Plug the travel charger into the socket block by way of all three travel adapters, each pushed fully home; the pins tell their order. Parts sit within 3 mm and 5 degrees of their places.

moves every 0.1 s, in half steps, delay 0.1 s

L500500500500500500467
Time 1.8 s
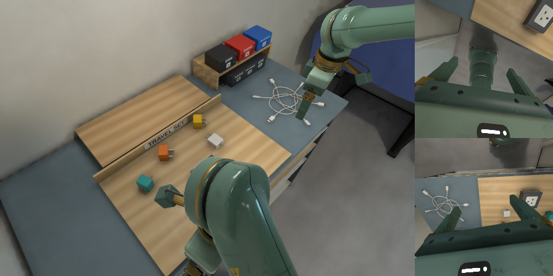C553 R573617369500600502442501418110e641543351 L507614275501600501559498581110e540581214

L493494504507504505500
L481486508517508514500
L475482510522512521500
R500498497 L473480512522514521500
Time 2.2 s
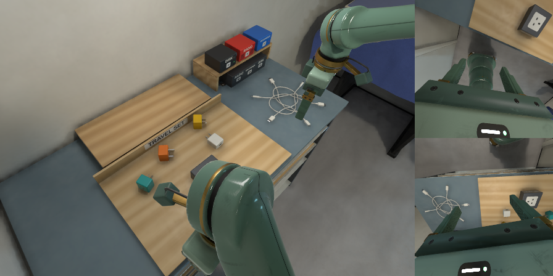C553 R573617369500600501442501418110e641543351 L504611277492599512563496577077e536582208

L473478514524514519500
L472478516525514521500
L473478514525512521500
L475478513525512521500
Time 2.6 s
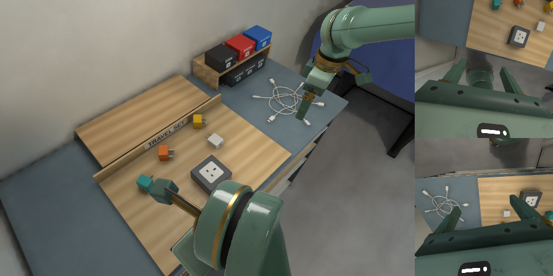C553 R573617369500600501442501418110e641543351 L498607280480594528571494570077e531582201

L475478513525514521500
L473476514525514521500
L473476514524514519500
L475478513524512519500
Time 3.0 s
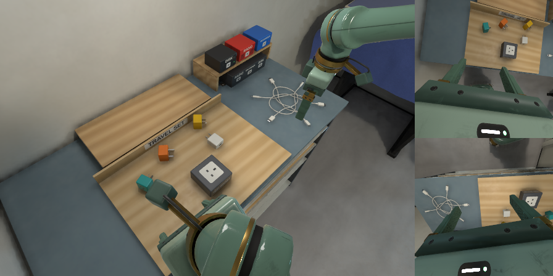C553 R573617369500600501442501418110e641543351 L492601283469581549580494560077e524581190

L475478513525512521500
L476476512525514521500
L476474512525514521500
L476474512525512521500
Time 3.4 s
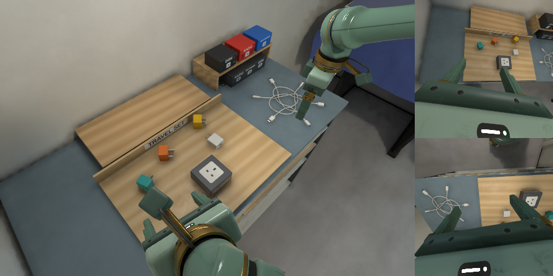C553 R573617369500600502442501418110e641543351 L486596286463566566586497551077e521580182

L484482508518510516500
L495492504
L500498500
hold
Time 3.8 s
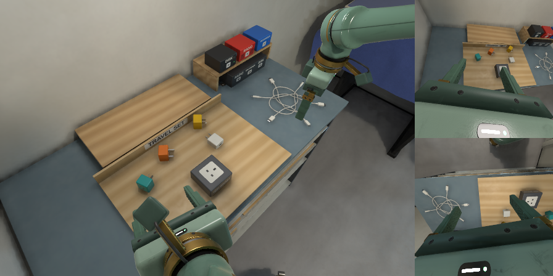C553 R573617369500600502442501418110e641543351 L484593288462557573588499547077e520579179

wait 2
R496498501501500502500
R488500505504500505500
R479500507508498509500
R472500507509496514500
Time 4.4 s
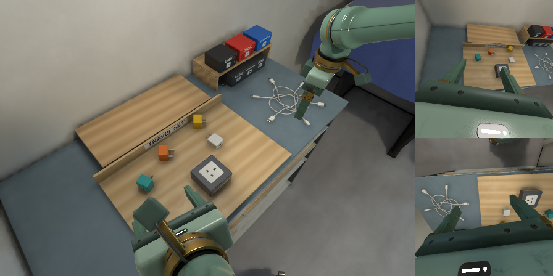C553 R572617370498600503442501418110e640543351 L484593288462557573588499547077e520579179

R461500509511496517500e496498501
R452498511514494520500
R443492513516492523500e493500501
R438488513519490529500
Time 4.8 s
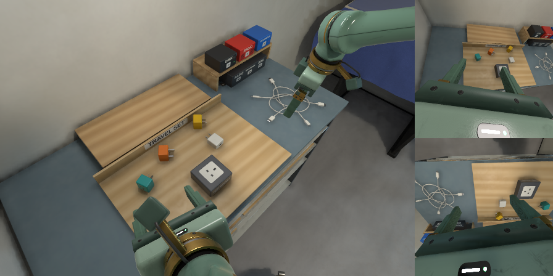C553 R563617372486598511445501416110e639544351 L484593288462557573588499547077e520579179

R429482512520486533500e494502499
R420476507522482536500
R412468500525478539500e490502500
R407458491526474544500
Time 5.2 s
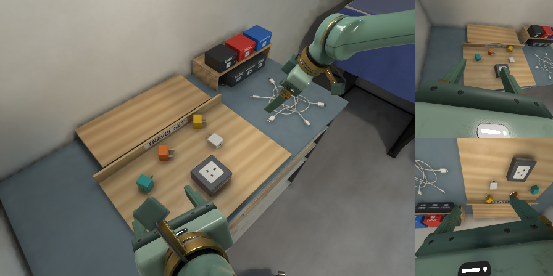C553 R545612374459588523455503411110e636545351 L484593288462557573588499547077e520579179

R401444481527468545500e490500500
R403436464528462547500e487498500
R408424454531456550500
R418414454540452548500e490500500
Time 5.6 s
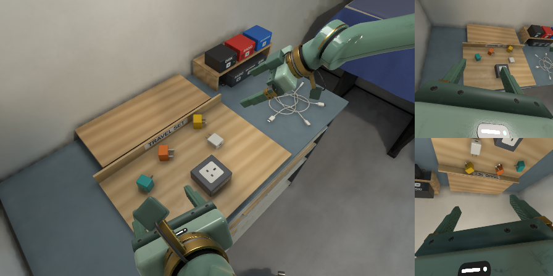C553 R524600369426563524478510403110e634545351 L484593288462557573588499547077e520579179

R433406462551450543500
R447402464559448540500
R460408455562448534500
R473418439565444532500
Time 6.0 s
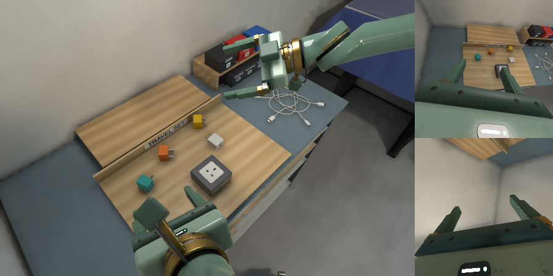C553 R509579360405530509506545411110e632544351 L484593288462557573588499547077e520579179

R486434426567440528500e494488505
R499454420566440523500
R510474414569436518500
R521496418568438514500e493490504
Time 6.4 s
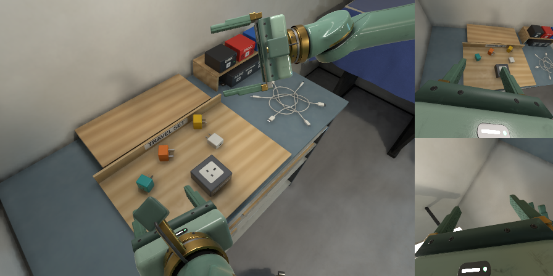C553 R507567343404515476525584453110e630541353 L484593288462557573588499547077e520579179

R534516428564438509500e494494502
R543532439564438502500e493492504
R551546455564442496500e493490504
R556554474562446493500e493488504
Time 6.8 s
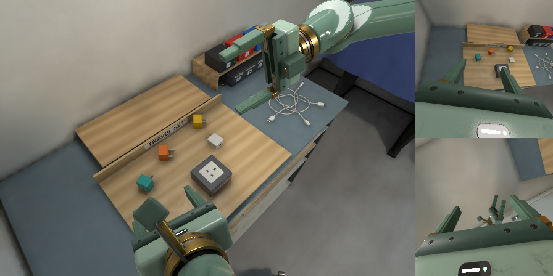C553 R515571328422531446530595512110e629539353 L484593288462557573588499547077e520579179

R559562493559448487500e493488504
R560562510556454483500e491490505
R560558526554458481500e493490504
R560556538553462479500e493490504
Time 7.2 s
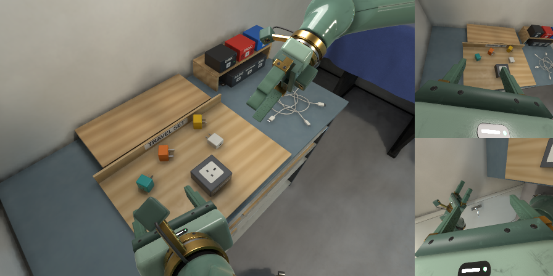C553 R528585327448563443524576561110e628537354 L484594288462557573588499547077e520579179

R556546549549468478500e493488504
R554538556546472475500e493490504
R550530560544476474500e491490502
R544522560538482477500e494492502
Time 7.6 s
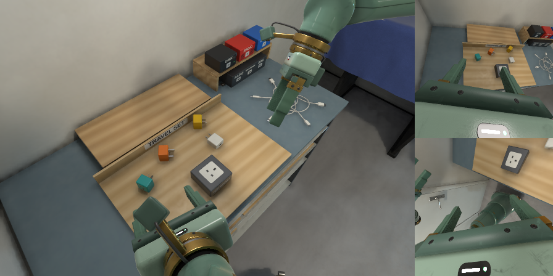C553 R539594336470585458517548586110e627535355 L484593288462557573588499547077e520579179

R540514558535486479500e494492502
R537508555532490479500e496494501
R534502550529492481500 L500498500
R527498545524494485500e497494503
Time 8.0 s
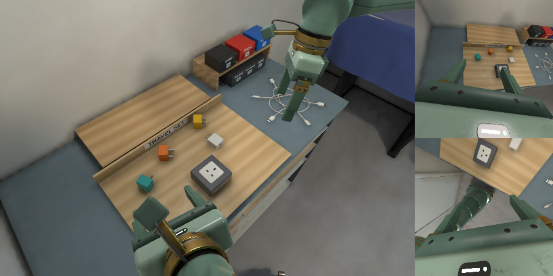C553 R549598350490598482512519598110e626533355 L484593288462557573588499547077e520579179

R522496539520496486500
R517496530517498489500e497500500
R513496523512498493500
R510498512508498494500
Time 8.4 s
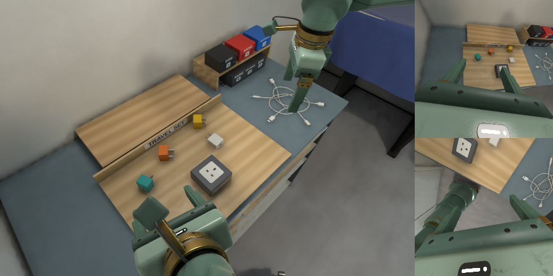C553 R553598358499600496510504599110e626533355 L484593288462557573588499547077e520579179

R506498508
hold
hold
hold
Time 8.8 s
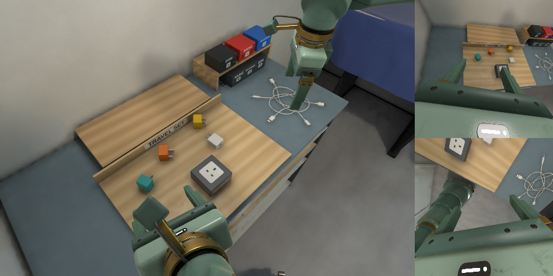C553 R554598360501600499509501600110e626532356 L484593288462557573588499547077e520579179

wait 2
Re501508502 Le494504499
Re501512502 Le493510501
R500498500e503510503 L500498500e494514502
R500496500e503510503 L500496500e493516504
